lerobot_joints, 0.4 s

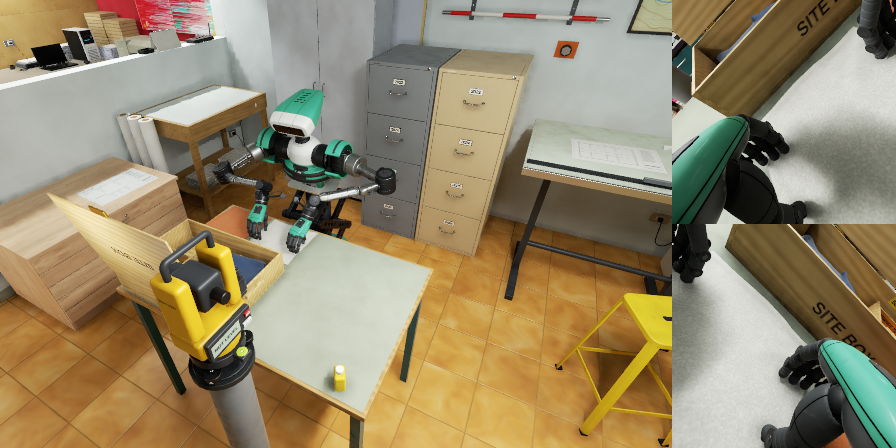R joints 86 29 -78 115 39 -85 70, 515 17 816, 3 1 -100, 98 20 3, 55, tips 14 12 124, 21 82 125, 4 82 125, -13 83 122, -27 84 110. L joints 110 74 -103 127 57 -55 52, 518 213 816, 3 -1 -100, -98 22 -3, 56, tips 14 -12 124, 21 -82 125, 4 -82 125, -13 -83 121, -28 -85 109. Torso joints 141. Base. Camera 1559 975 1862, -71 -38 -59, -47 88 -1
{"right_j1.pos": 86.4, "right_j2.pos": 29.4, "right_j3.pos": -78.4, "right_j4.pos": 114.7, "right_j5.pos": 39.4, "right_j6.pos": -84.9, "right_j7.pos": 70.2, "right_grip.pos": 58, "right_thumb_x.pos": 14.3, "right_thumb_y.pos": 11.8, "right_thumb_z.pos": 123.7, "right_index_x.pos": 21.0, "right_index_y.pos": 82.1, "right_index_z.pos": 125.2, "right_middle_x.pos": 4.2, "right_middle_y.pos": 82.1, "right_middle_z.pos": 125.1, "right_ring_x.pos": -12.7, "right_ring_y.pos": 82.9, "right_ring_z.pos": 121.7, "right_little_x.pos": -27.3, "right_little_y.pos": 84.5, "right_little_z.pos": 109.7, "left_j1.pos": 110.1, "left_j2.pos": 73.9, "left_j3.pos": -102.5, "left_j4.pos": 126.6, "left_j5.pos": 56.8, "left_j6.pos": -55.0, "left_j7.pos": 51.5, "left_grip.pos": 58, "left_thumb_x.pos": 13.8, "left_thumb_y.pos": -11.6, "left_thumb_z.pos": 123.7, "left_index_x.pos": 20.9, "left_index_y.pos": -82.0, "left_index_z.pos": 125.1, "left_middle_x.pos": 4.1, "left_middle_y.pos": -82.2, "left_middle_z.pos": 125.1, "left_ring_x.pos": -12.7, "left_ring_y.pos": -82.9, "left_ring_z.pos": 121.4, "left_little_x.pos": -27.6, "left_little_y.pos": -85.1, "left_little_z.pos": 109.1, "t1.pos": 141.4, "forward.pos": 0.0, "left.pos": 0.0, "turn_left.pos": 0.0}

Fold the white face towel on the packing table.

{"right_j1.pos": 86.2, "right_j2.pos": 29.6, "right_j3.pos": -78.7, "right_j4.pos": 114.9, "right_j5.pos": 38.5, "right_j6.pos": -84.7, "right_j7.pos": 70.4, "right_grip.pos": 41, "right_thumb_x.pos": 15.3, "right_thumb_y.pos": 21.3, "right_thumb_z.pos": 124.1, "right_index_x.pos": 21.0, "right_index_y.pos": 73.9, "right_index_z.pos": 125.2, "right_middle_x.pos": 4.2, "right_middle_y.pos": 74.0, "right_middle_z.pos": 125.1, "right_ring_x.pos": -12.7, "right_ring_y.pos": 74.7, "right_ring_z.pos": 121.7, "right_little_x.pos": -27.3, "right_little_y.pos": 75.3, "right_little_z.pos": 108.7, "left_j1.pos": 109.7, "left_j2.pos": 74.4, "left_j3.pos": -102.7, "left_j4.pos": 126.9, "left_j5.pos": 55.7, "left_j6.pos": -54.4, "left_j7.pos": 52.0, "left_grip.pos": 41, "left_thumb_x.pos": 15.0, "left_thumb_y.pos": -18.6, "left_thumb_z.pos": 124.6, "left_index_x.pos": 20.9, "left_index_y.pos": -73.9, "left_index_z.pos": 125.1, "left_middle_x.pos": 4.1, "left_middle_y.pos": -74.2, "left_middle_z.pos": 125.1, "left_ring_x.pos": -12.7, "left_ring_y.pos": -74.6, "left_ring_z.pos": 121.4, "left_little_x.pos": -27.6, "left_little_y.pos": -76.4, "left_little_z.pos": 109.2, "t1.pos": 140.4, "forward.pos": -0.2, "left.pos": 0.0, "turn_left.pos": 0.0}
